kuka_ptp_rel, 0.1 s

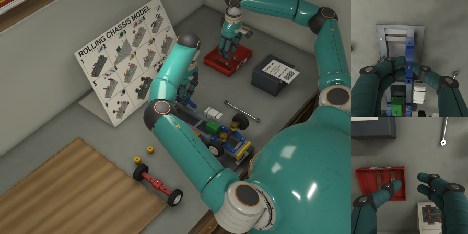R joints 110 79 -70 87 101 -99 -60, 547 -329 142, 0 0 -100, -8 100 0, 27, tips 0 -23 145, 12 21 147, -12 22 147. L joints 124 23 -77 65 -81 95 -18, 531 -72 109, 1 4 -100, 5 -100 -4, 8, tips 0 12 145, 12 -13 146, -12 -13 146. Torso joints 405. Base. Camera -257 808 1315, 46 -49 -74, -73 -68 -1

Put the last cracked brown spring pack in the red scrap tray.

R: GRIP(27.1)
L: PTP_REL {A1 -0.34, A2 -0.03, A3 -0.17, A4 0.23, A5 -0.22, A6 -0.35, A7 0.13}
L: GRIP(0.0)
